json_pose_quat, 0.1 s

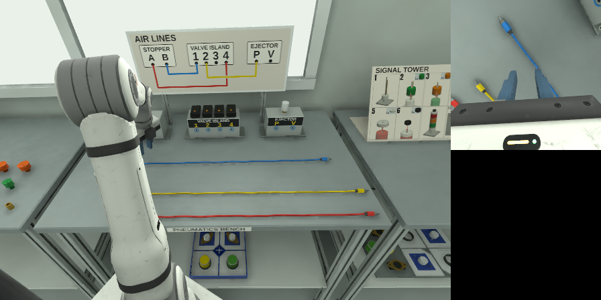R 413 392 98, 1 22 -98, 100 -3 0, 30. Base. Camera -15 -224 648, 65 41 -64, 51 -86 -4
{"arm": {"position": [0.413, 0.392, 0.098], "rotation": [0.077, -0.714, -0.691, -0.081], "gripper": 0.030}, "base": [0.000, 0.000, 0.000]}

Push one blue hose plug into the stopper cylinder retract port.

{"arm": {"position": [0.407, 0.414, 0.092], "rotation": [0.093, -0.657, -0.744, -0.082]}}
